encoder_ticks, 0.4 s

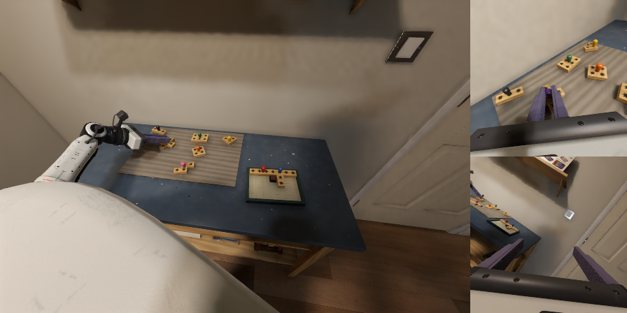R joints -37 22 66 121 -54 75 -87, 314 -398 244, 81 58 -7, 56 -72 40, 128. L joints -16 49 37 77 -89 57 -57, 458 628 44, 81 -14 -57, -17 -98 0, 16. Torso joints 355. Base. Head 33 46. Camera 138 44 526, 59 38 -71, 54 -84 0
1625,2299,2803,3429,1434,2899,1054,128,1863,2603,2473,2920,1037,2692,1405,16,355,0,0,2048,2420,2566

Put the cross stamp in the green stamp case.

1625,2299,2803,3429,1434,2900,1054,128,1849,2616,2490,2941,1038,2701,1431,0,355,0,0,2048,2420,2566
